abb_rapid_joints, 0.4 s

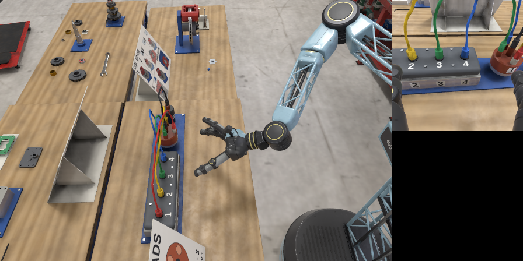R joints 67 82 62 130 1 -60 17, 762 -111 1063, 91 -6 -41, -6 -100 1, 152, tips 0 -93 176, 30 125 157, 0 91 178, -30 125 157. Torso joints 702. Camera 721 516 1928, 6 -64 -77, -100 -6 -3
MoveAbsJ [67.1,82.5,62.1,129.6,1.4,-60.0,17.0], vmax, fine, tool0;
g_MoveTo 152.3;
Set_thumb [0.0,-93.0,176.0];
Set_index [30.3,124.8,156.6];
Set_middle [0.0,91.1,178.2];
Set_ring [-30.3,124.7,156.9];
Set_torso [702.1];

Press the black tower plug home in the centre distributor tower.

MoveAbsJ [67.2,82.2,62.2,129.6,1.6,-59.5,16.9], vmax, fine, tool0;
g_MoveTo 152.1;
Set_thumb [0.0,-92.8,176.1];
Set_index [30.3,125.4,156.0];
Set_middle [0.0,90.4,178.3];
Set_ring [-30.3,124.8,156.8];
